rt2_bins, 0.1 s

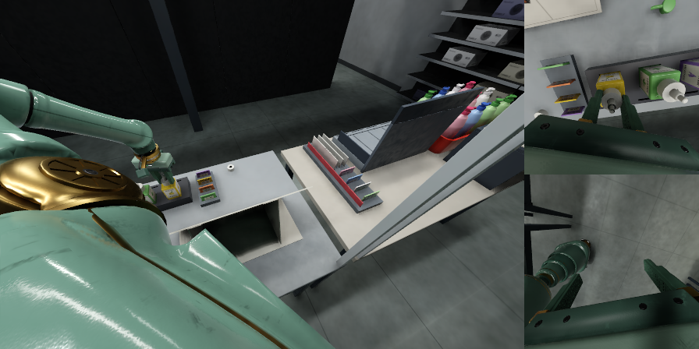R 200 -584 439, 0 0 -100, 0 -100 0, 110. L 199 594 127, 0 1 -100, -61 79 1, 32. Base. Head 39 49. Camera 106 49 635, 51 42 -75, 63 -77 0

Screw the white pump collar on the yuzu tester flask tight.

0 128 128 128 128 128 128 0 128 128 128 128 128 128 138 128 128 128 128 128
